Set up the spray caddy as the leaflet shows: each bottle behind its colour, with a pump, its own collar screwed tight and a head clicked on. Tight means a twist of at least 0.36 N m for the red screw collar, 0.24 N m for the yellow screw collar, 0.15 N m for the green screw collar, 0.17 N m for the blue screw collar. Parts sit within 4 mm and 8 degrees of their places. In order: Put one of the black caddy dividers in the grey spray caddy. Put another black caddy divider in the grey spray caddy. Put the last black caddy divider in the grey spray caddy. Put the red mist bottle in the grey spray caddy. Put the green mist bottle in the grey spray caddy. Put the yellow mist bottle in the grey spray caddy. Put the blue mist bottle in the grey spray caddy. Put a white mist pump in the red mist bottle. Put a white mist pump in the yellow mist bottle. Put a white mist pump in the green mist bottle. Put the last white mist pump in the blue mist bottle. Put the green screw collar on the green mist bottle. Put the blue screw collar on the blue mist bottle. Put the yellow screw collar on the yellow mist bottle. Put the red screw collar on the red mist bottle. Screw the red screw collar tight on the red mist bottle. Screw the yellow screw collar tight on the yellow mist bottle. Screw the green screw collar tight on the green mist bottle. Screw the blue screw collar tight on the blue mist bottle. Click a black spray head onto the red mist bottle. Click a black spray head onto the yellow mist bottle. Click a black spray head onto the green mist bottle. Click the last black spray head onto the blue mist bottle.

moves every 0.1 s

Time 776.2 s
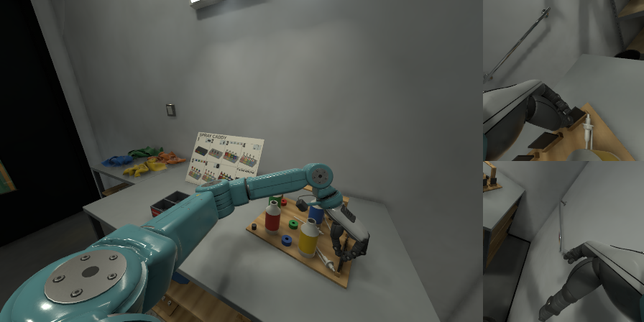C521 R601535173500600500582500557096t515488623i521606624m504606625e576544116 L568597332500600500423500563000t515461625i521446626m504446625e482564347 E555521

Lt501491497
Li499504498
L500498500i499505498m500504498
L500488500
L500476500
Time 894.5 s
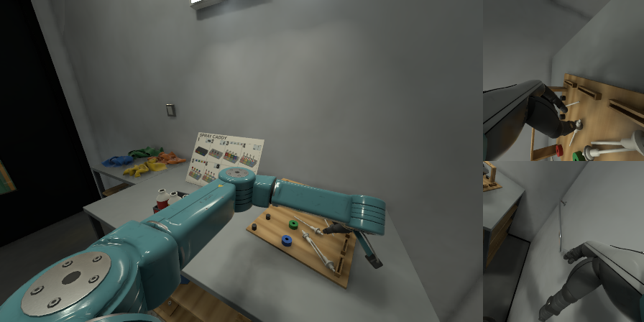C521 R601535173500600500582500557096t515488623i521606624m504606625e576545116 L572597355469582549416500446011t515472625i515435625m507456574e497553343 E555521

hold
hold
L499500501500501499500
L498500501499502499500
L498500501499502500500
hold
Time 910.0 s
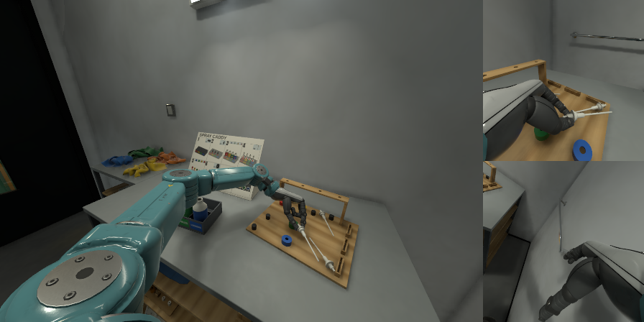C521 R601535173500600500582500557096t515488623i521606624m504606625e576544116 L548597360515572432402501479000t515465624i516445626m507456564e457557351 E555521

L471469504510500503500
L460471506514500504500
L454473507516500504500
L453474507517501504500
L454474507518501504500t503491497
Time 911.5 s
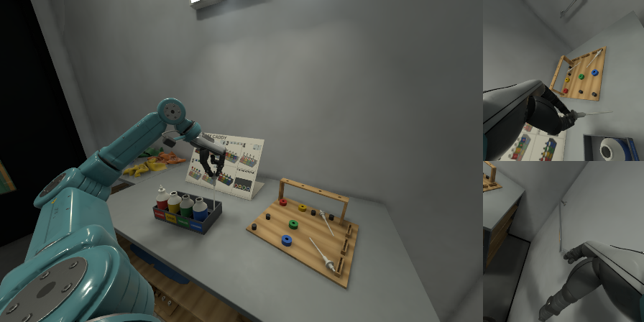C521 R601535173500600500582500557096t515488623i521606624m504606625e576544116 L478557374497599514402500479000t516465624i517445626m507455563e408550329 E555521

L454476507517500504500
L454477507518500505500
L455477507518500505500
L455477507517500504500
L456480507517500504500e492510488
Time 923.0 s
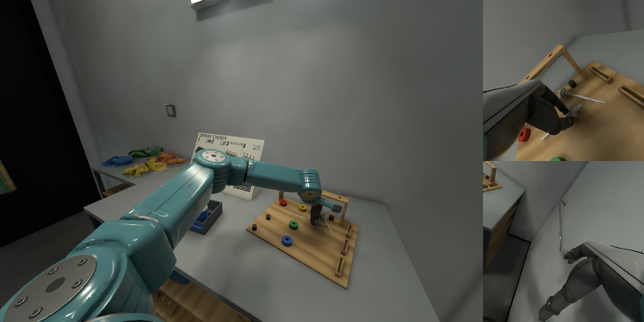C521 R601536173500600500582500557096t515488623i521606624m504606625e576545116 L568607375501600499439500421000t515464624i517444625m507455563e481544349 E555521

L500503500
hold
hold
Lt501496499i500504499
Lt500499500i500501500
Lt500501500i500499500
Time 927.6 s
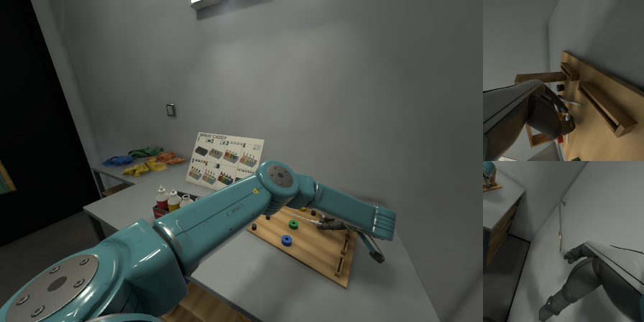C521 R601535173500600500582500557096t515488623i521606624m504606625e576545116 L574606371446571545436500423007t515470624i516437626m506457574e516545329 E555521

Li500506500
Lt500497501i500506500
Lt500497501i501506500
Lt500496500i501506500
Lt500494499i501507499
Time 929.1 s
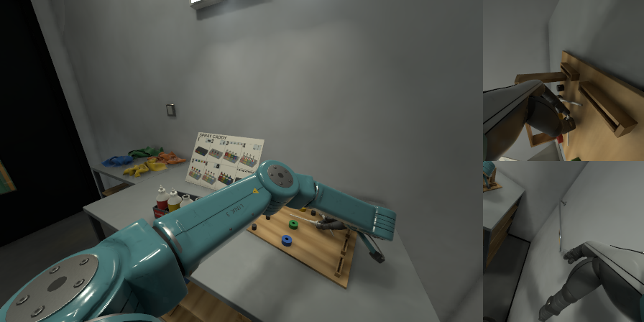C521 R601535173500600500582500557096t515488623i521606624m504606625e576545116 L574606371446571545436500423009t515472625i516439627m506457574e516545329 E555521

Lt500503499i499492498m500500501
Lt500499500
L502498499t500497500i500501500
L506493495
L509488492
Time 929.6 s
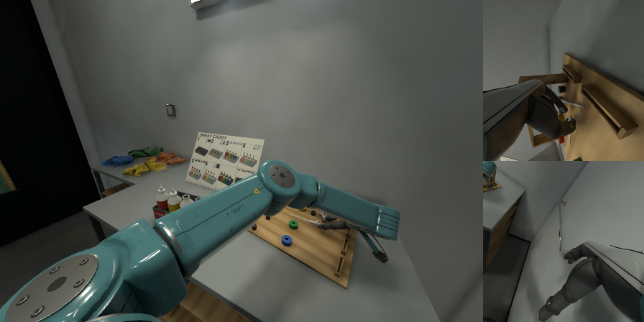C521 R601535173500600500582500557096t515488623i521606624m504606625e576545116 L575605369446571545436500423011t515472624i515434625m506457574e516544328 E555521

L510486491
L510487492
L509488493
L506491495
L503496497
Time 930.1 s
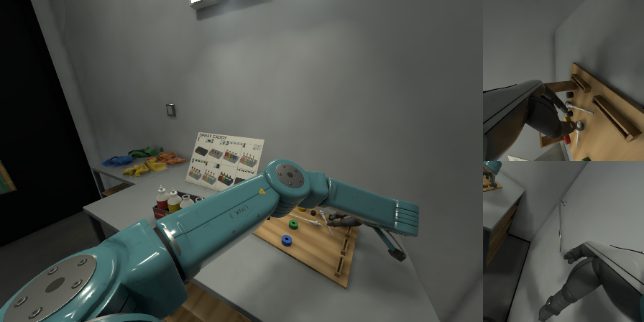C521 R601535173500600500582500557096t515488623i521606624m504606625e576545116 L579598366446571545436500423011t515472624i515434625m506457574e520542325 E555521

hold
hold
L499501500500499500500
L498501500500498500500
hold
L499500500
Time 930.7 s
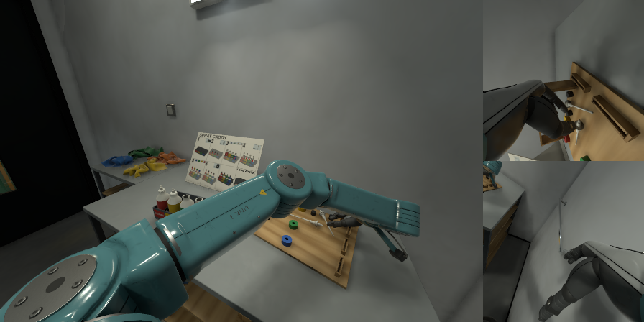C521 R601535173500600500582500557096t515488623i521606624m504606625e576545116 L579599366445571544438500422011t515472624i515434625m506457574e520543324 E555521

hold
hold
L495505504
L490511508
L488514509
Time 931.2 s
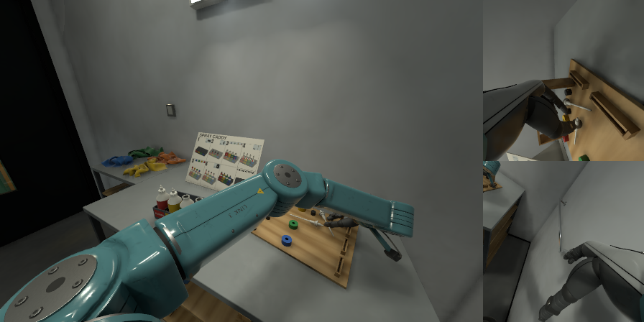C521 R601535173500600500582500557096t515488623i521606624m504606625e576545116 L577601367445571544438500422011t515472624i515434625m506457574e518543326 E555521

L489514509
L491512507
L493509505
L496504502
hold
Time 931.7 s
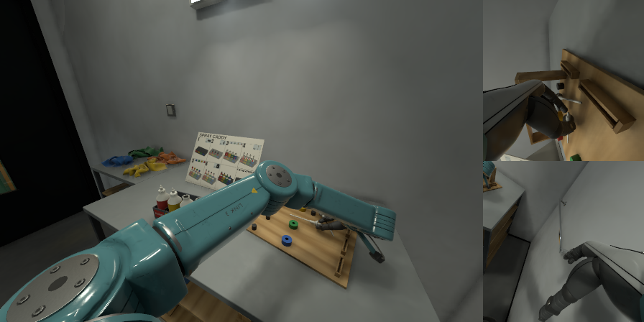C521 R601535173500600500582500557096t515488623i521606624m504606625e576545116 L573606370445571544437500422011t515472624i515434625m506457574e515545330 E555521

L500500500
Lt500498500i500503500
Lt500496500i500505500
Li500506500
Lt500496500i501506500
Lt500496500i501506500
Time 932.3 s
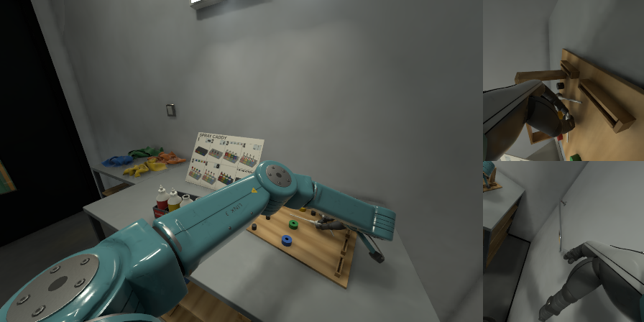C521 R601535173500600500582500557096t515488623i521606624m504606625e576545116 L573606370445571544438500422005t515469624i515439626m506457574e515545330 E555521

Li501506500
Lt500496500i501506500
Lt500501500i500502499
Lt500496499i500505498m500500499
Lt501492497i501508496m500500497
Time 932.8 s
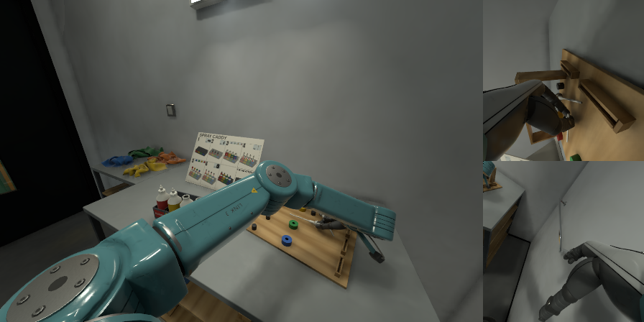C521 R601535173500600500582500557096t515488623i521606624m504606625e576545116 L573606370445571544437500422001t515467625i516444626m506457574e515545330 E555521

Lt501490497i501509497
L499498501t501490497i502509497m500500497
L496489501499500499500i502510497m500500497
L490479501498500498500m500500497
L474475503494500494500t500492498m500500497
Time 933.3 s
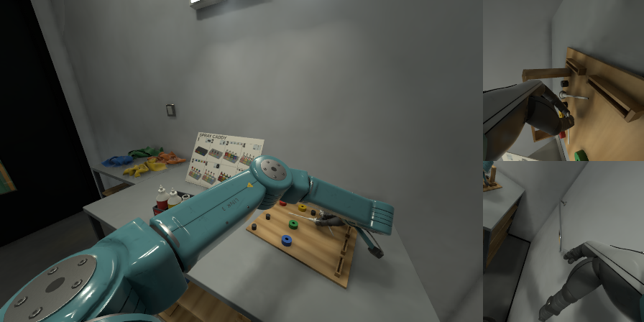C521 R601535173500600500582500557096t515488623i521606624m504606625e576545116 L570602371446572543437500422000t516465624i517444626m506457570e512542332 E555521

L459476504491500489500
L451477505490499487500m500500497e432476533
L450478504489499487500
L450479503488500487500
L449478504489500487500m500500497
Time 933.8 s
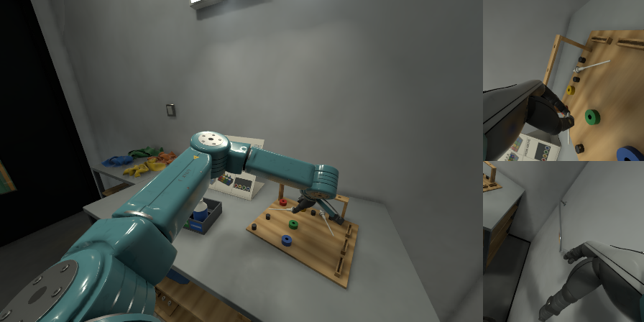C521 R601535173500600500582500557096t515488623i521606624m504606625e576545116 L547590372465589529437500422000t515465624i517444626m506457566e476532348 E555521

L449478505489499487500
L449479505489499487500
L449479505489500487500m500499499
L449479505489500488500
L450479505489500488500
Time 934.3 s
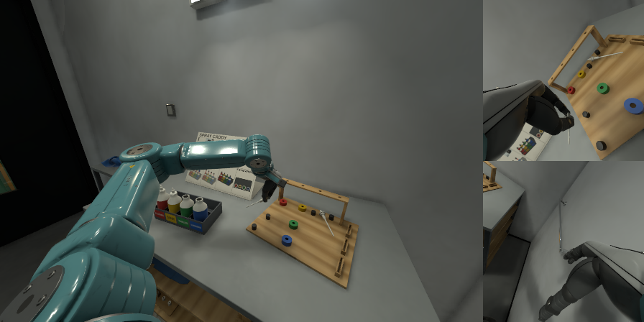C521 R601535173500600500582500557096t515488623i521606624m504606625e576545116 L520579374488599510437501422000t515465624i517444626m506456563e437540347 E555521

L450479505489500487500
L449479506489499487500
L449480506489499488500
L450480505489500488500e473528478
L450480505489500487500e480527481
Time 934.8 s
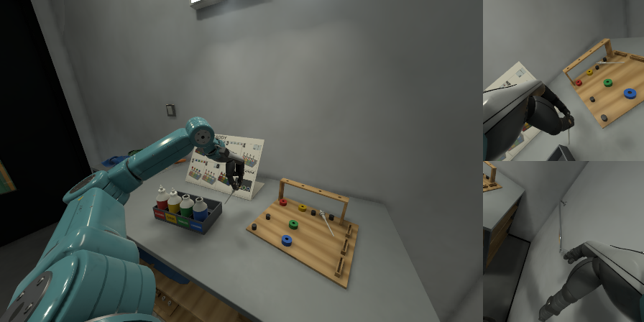C521 R601535173500600500582500557096t515488623i521606624m504606625e576545116 L494567376513599490438500422000t515465624i517444626m506456563e415555334 E555521

L450481505489500487500e486522484
L450481505489500488500e487511486
L450480505489500488500
L450481505489500488500
L451480505490500487500e495499495
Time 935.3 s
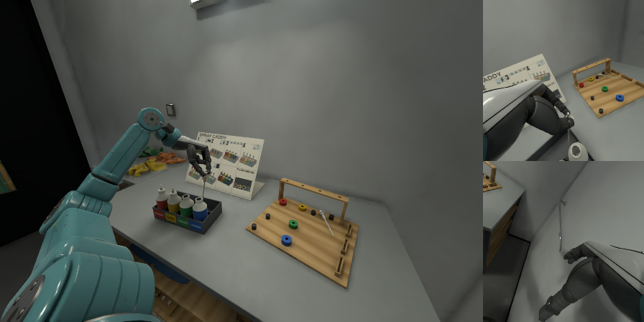C521 R601535173500600500582500557096t515488623i521606624m504606625e576544116 L467556378536589471438500422000t515465624i517444626m506456563e408562327 E555521

L453482504490500488500t502491497m500499499e495492497
L461485503491500491500e497490499
L473490503494500494500e500492502
L487495502497500497500e501496502
L496498501e500498500
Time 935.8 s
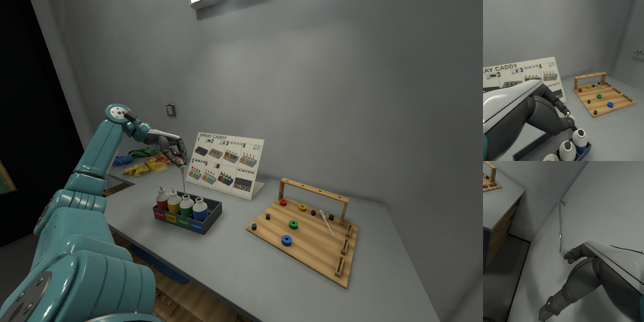C521 R601535173500600500582500557096t515488623i521606624m504606625e576545116 L450549379550577461438500422001t516465624i517444626m506455562e407559326 E555521

hold
hold
hold
hold
L500502499503500499500
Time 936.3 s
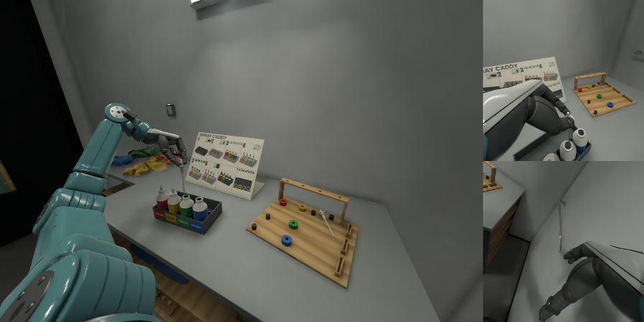C521 R601535173500600500582500557096t515488623i521606624m504606625e576544116 L450549379550577461438501422001t516465624i517444626m506455562e407559326 E555521

L500506498506500498500
L499517498505500499500
L500528499
L500533500
L500534500e496517488
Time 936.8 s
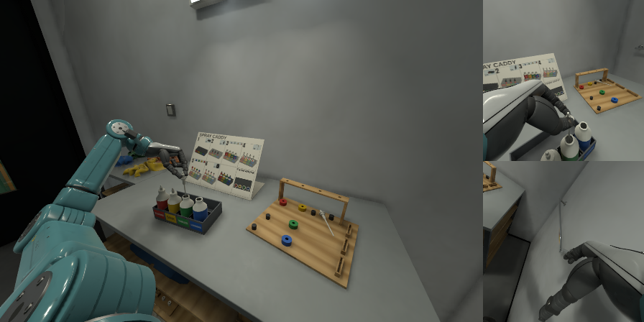C521 R601535173500600500582500557096t515488623i521606624m504606625e576544116 L450561379551579465438506422001t516465624i517444626m506455562e403565320 E555521

L500534500e498518489
L500533500
L499527500
L499520500
L500514500
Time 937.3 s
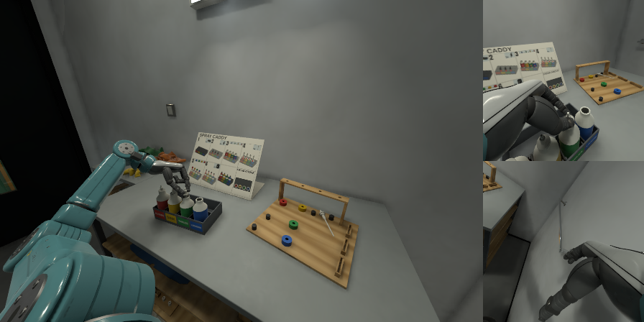C521 R601535173500600500582500557096t515488623i521606624m504606625e576545116 L450576379551579465438506422001t516465624i517444626m506455562e402573315 E555521

L500511500
L500506500
L500502500
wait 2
Lt500494498i501507497
Lt500498499i500502499
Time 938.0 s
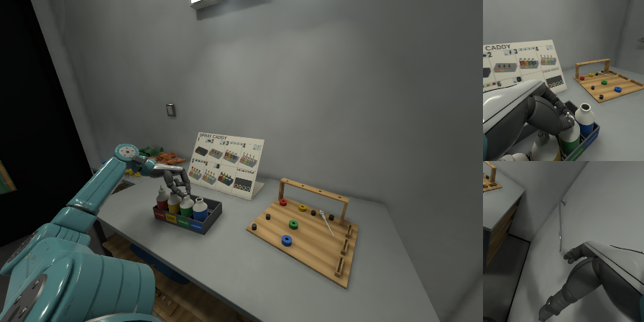C521 R601535173500600500582500557096t515488623i521606624m504606625e576545116 L450578379551579465438506422001t516465624i517444626m506455562e402574314 E555521

Lt500501500i500499500
Lt500501500i500498500
Lt500502500i500498500
Lt500503500i500497500
Lt500506500i499493500m500500502
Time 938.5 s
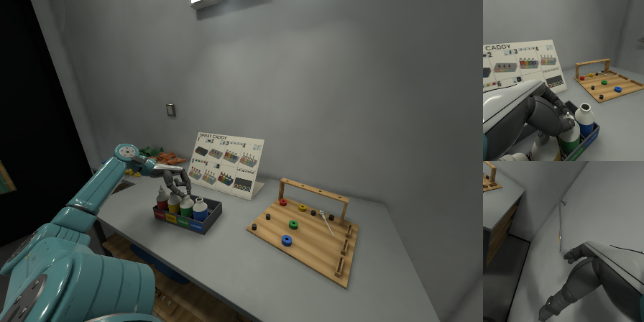C521 R601535173500600500582500557096t515488623i521606624m504606625e576545116 L450578379551579465438506422004t516467624i517442626m506455562e402574314 E555521

Lm500502506
Lm500501504
Lt499500501i499498500m500501507
L500498500
L500487500t499498500m500499504
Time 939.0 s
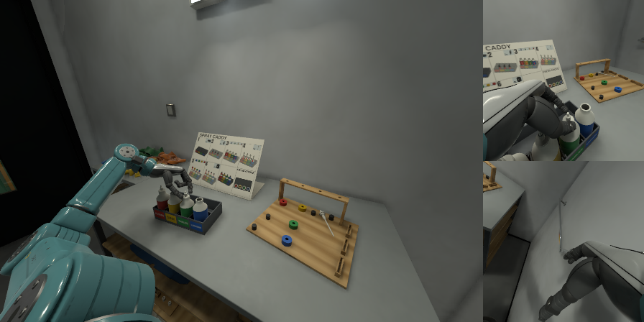C521 R601535173500600500582500557096t515488623i521606624m504606625e576545116 L450578379551579465438506422011t515472624i516435626m506456569e402574314 E555521

L504477500501500500500m500500502
L518480499505504501500m500500502
L532491498509507503500e505499508
L544501498512509504500m500500502e507502509
L551508498514511504500e507501509
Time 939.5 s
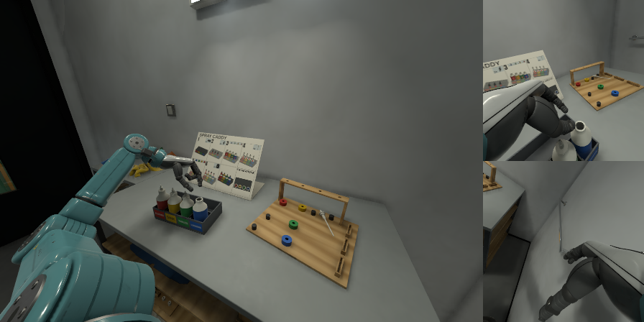C521 R601535173500600500582500557096t515488623i521606624m504606625e576545116 L462572378545584471431512429009t515470624i515435626m507456573e404571318 E555521

L553511497514512504500e507496511
L553511497515511504500e508496512
L554511497515511504500
L554511497515511504500
L553512497515511504500
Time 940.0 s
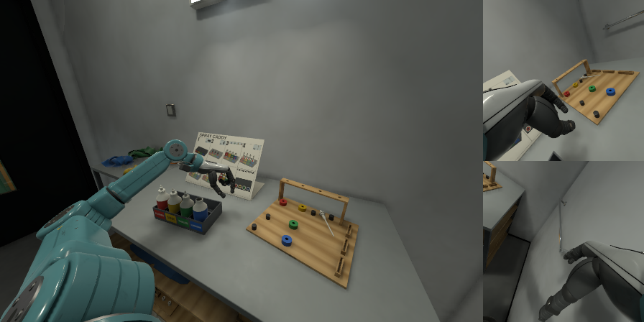C521 R601535173500600500582500557096t515488623i521606624m504606625e576545116 L490578377533594487416522450009t515470624i515435626m507456574e409567326 E555521

L553512497515511504500
L553512497515511504500
L553512497515511504500
L553512497515511504500
L553512497515512504500
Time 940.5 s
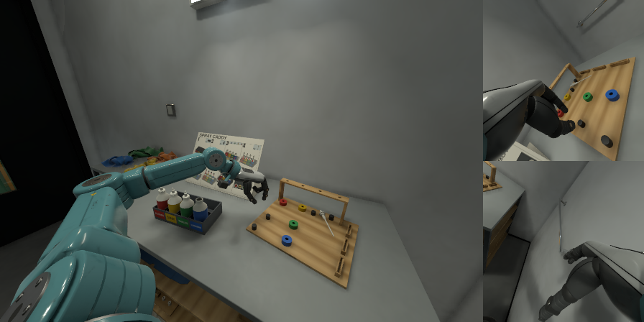C521 R601535173500600500582500557096t515488623i521606624m504606625e576545116 L519584376524597507406525476009t515470624i515435626m507456574e420553338 E555521

L553512497515512504500
L553512498516511504500
L553513497516511504500
L553513497515511504500
L553513497515511504500
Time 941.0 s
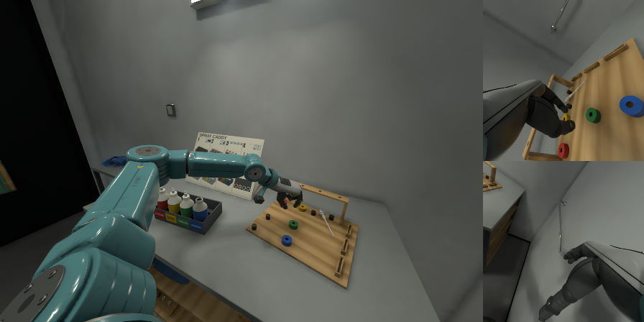C521 R601535173500600500582500557096t515488623i521606624m504606625e576545116 L547591375520594529402520503009t515470624i515435626m507456574e445539349 E555521

L553512498515511504500
L553512498515511504500
L551512497515511504500
L543510498513509503500
L531507499509507502500
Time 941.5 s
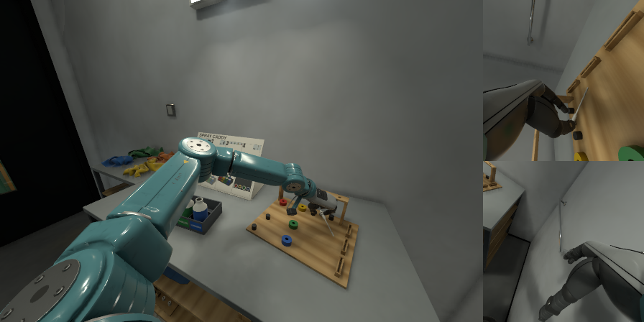C521 R601535173500600500582500557096t515488623i521606624m504606625e576544116 L572596374520586547404509525009t515470624i515435626m507456574e473536349 E555521

L516504500505504501500
L506501500
L501500501
hold
L500501501
L501507505
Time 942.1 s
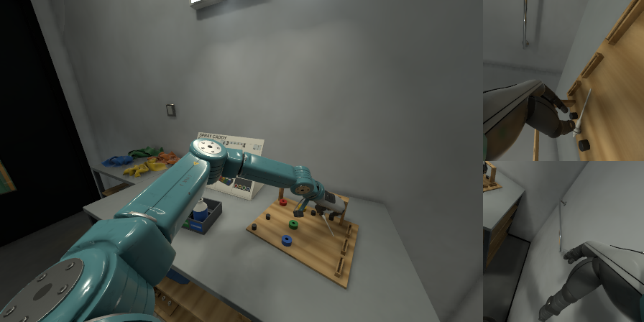C521 R601535173500600500582500557096t515488623i521606624m504606625e576545116 L578598374521583552405506530009t515470624i515435626m507456574e478537349 E555521

L503513509501499500500
L504516511
L504516510
L503513509
L502510507
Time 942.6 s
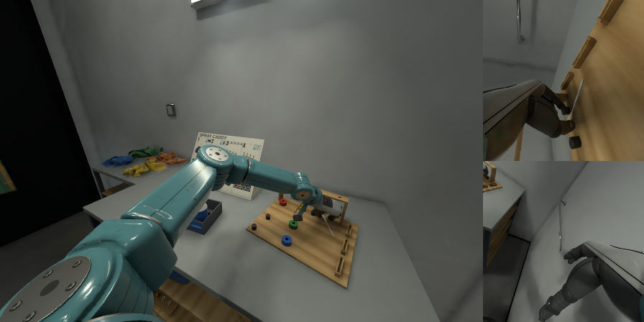C521 R601535173500600500582500557096t515488623i521606624m504606625e576545116 L580605379521583552405505529009t515470624i515435626m507456574e482541348 E555521

L502505503
L501501501
hold
Lt500498500i500504500
Lt500496500i500506500
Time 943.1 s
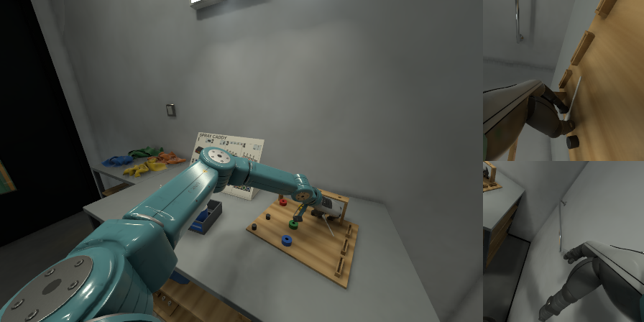C521 R601535173500600500582500557096t515488623i521606624m504606625e576545116 L580607380521583552405506529009t515470624i515436626m507456574e482542348 E555521

Lt500496500
Lt500496500i501506500
Lt500496500i501506500
Lt500496500i501506500
Lt500499500i500503499
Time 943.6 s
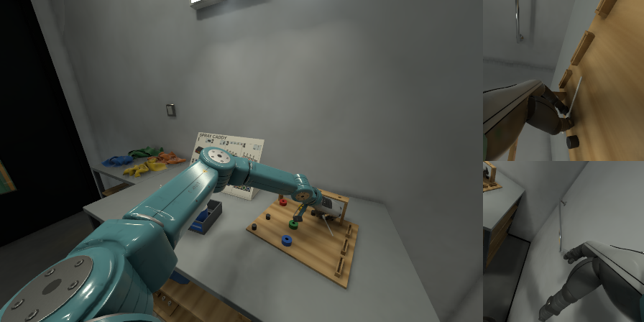C521 R601535173500600500582500557096t515488623i521606624m504606625e576545116 L580607380521583552405506529001t515466625i516443627m507456574e482542348 E555521

Lt501496498i501507497m500500499
Lt501491497i502510496m500500497
hold
Lt501490497m500500497
L500500499m500500497
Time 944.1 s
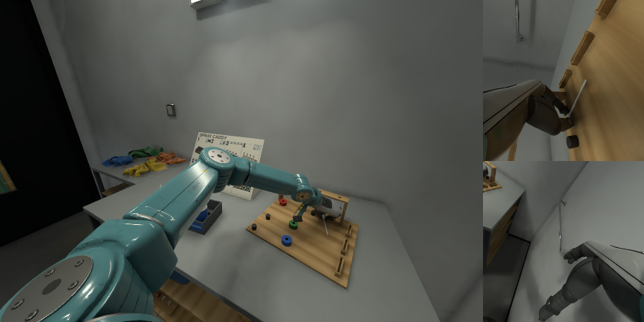C521 R601535173500600500582500557096t515488623i521606624m504606625e576545116 L580607380521583552405506529000t515465624i517445625m507456571e482542348 E555521

L499500493m500500497
L498500487m500500497
L498499484e497496501
L497499484499500500500t502491497m500500497e495496501
L495500487497498500500e493498501
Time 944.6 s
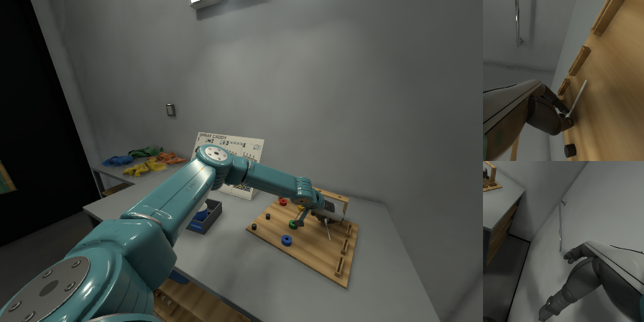C521 R601535173500600500582500557096t515488623i521606624m504606625e576544116 L580606375521583552405506529000t515465624i517445625m507456567e480541349 E555521

L493499490494495500500
L489499490491492500500m500500497
L486500490489490500500
L485499490487489500500
L484499490487489500500
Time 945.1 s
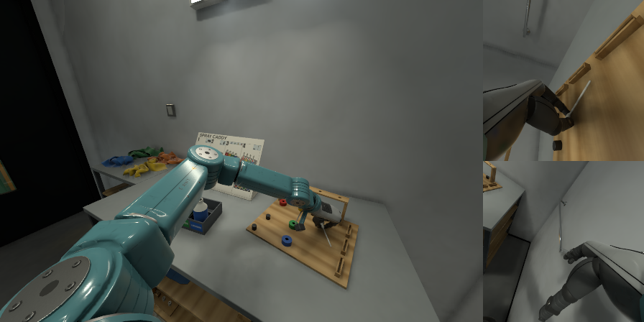C521 R601535173500600500582500557096t515488623i521606624m504606625e576545116 L573607368514591540401510513000t515465624i517445625m507456563e475541350 E555521

L484500490486490499500
L484500491486490498500
L483500491486491497500
L483500491485491497500
L484501491485492497500
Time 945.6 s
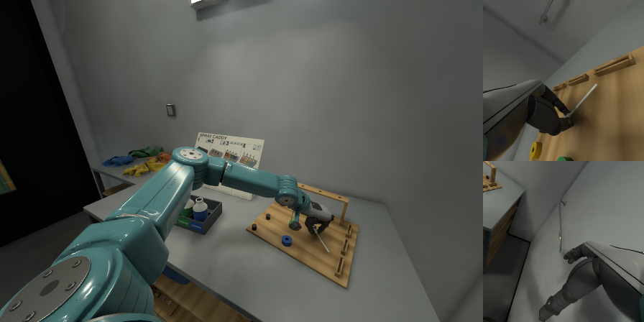C521 R601535173500600500582500557096t515488623i521606624m504606625e576545116 L564606362513598517401514492000t515465624i517445625m507456563e465543351 E555521

L485501492486492497500
L488501493489493497500
L491500495492496498500t503491498m500499500
L495500498495498499500
hold
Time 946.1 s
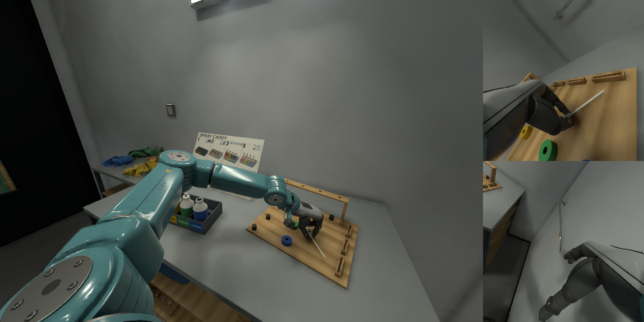C521 R601535173500600500582500557096t515488623i521606624m504606625e576545116 L558607358516599501404516479000t515465624i517445626m507455563e457545351 E555521

hold
hold
Lt501496499i500504499
Lt499500500i500501500
Lt500501500i500499500
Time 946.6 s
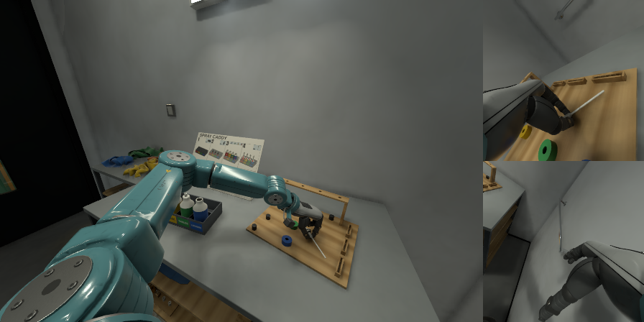C521 R601535173500600500582500557096t515488623i521606624m504606625e576545116 L558607358516599500404516479000t515465624i516444626m507455563e457545351 E555521

Lt500502500i500499500
Lt501502500i500498500
Lt501503500i500497500
Lt500508500i499492499m500502503
Lt500510500m500501504
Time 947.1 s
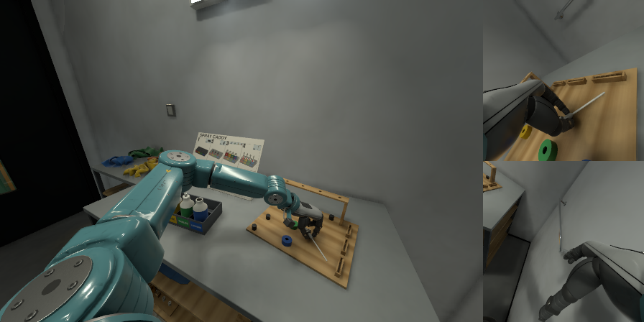C521 R601535173500600500582500557096t515488623i521606624m504606625e576545116 L558607358516599500404516479003t515467624i517441626m507455563e457545351 E555521

Lt500510500m500501507
Li499498500
L500495500t500506500
L500484500t500504501m500500502e497490499
L500477503498501501500t500499501m500500502e498489499
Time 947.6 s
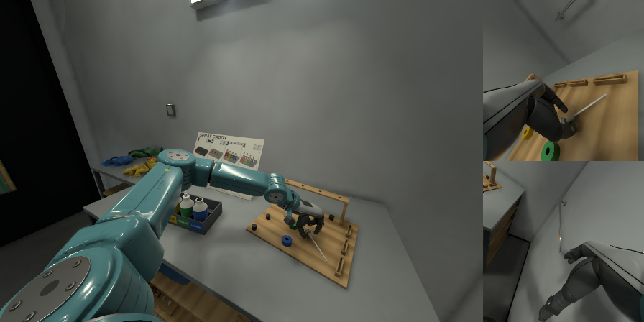C521 R601535173500600500582500557096t515488623i521606624m504606625e576545116 L558605358516599500404516479016t515477624i515434625m507457570e457543351 E555521

L499479508494502502500t500495501e502494500
L499487514490503503500t500494500m499500502e504498500
L500493518487504504500m499500502
L500496519485505504500m500500502
L500498519484506504500
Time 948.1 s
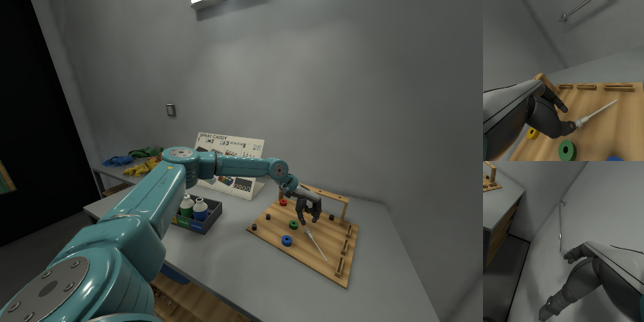C521 R601535173500600500582500557096t515488623i521606624m504606625e576545116 L558597365509598481402506483011t515472624i515434625m506457573e461543351 E555521

L500499517485505503500
L500499512489504502500
L500499508493502501500
L500500503497501501500
L500500501
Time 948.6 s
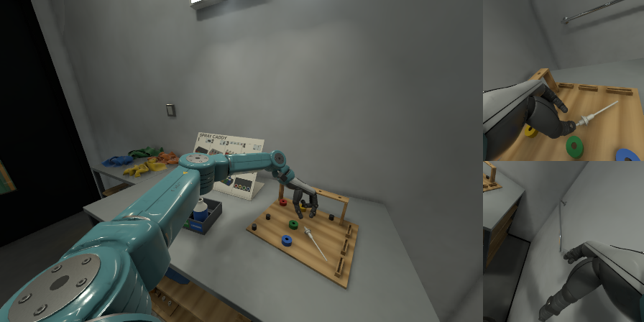C521 R601535173500600500582500557096t515488623i521606624m504606625e576545116 L557596370504593463401500488011t515472624i515434625m507457574e471546351 E555521

hold
hold
L499507496500496500500
L498513493500494499500
L498518492500495499500
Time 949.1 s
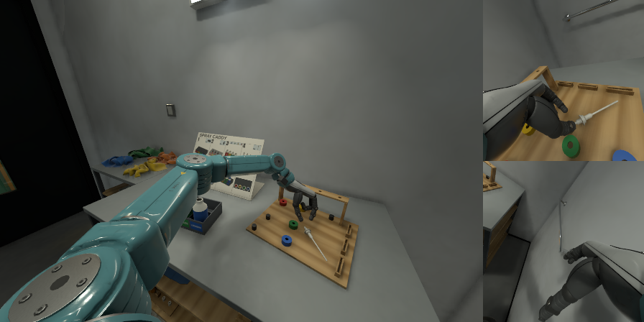C521 R601535173500600500582500557096t515488623i521606624m504606625e576545116 L557599369506593463401500484011t515472624i515434625m507457574e468547351 E555521

L500520491
L501518493
L501512495
L500506497
L500502499
